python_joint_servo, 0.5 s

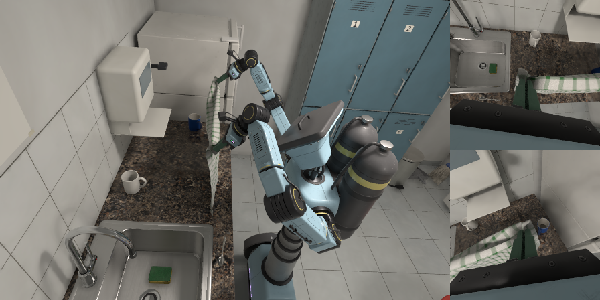R joints 130 70 -71 78 77 -102 12, 430 -558 424, 72 -14 -68, -18 -98 1, 3. L joints 138 14 -84 79 -76 94 -122, 430 5 422, 57 -12 -81, -21 -98 0, 3. Torso joints 230. Camera 453 773 1064, -5 -76 -65, -100 0 8
right.servo_j([2.267, 1.224, -1.245, 1.354, 1.340, -1.782, 0.201])
right.gripper.move(0.003)
left.servo_j([2.415, 0.243, -1.470, 1.382, -1.334, 1.649, -2.138])
left.gripper.move(0.003)
torso.move(0.230)

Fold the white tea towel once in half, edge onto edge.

right.servo_j([2.073, 1.294, -1.351, 1.440, 1.358, -1.496, 0.268])
right.gripper.move(0.005)
left.servo_j([2.253, 0.302, -1.578, 1.544, -1.529, 1.434, -2.071])
left.gripper.move(0.005)
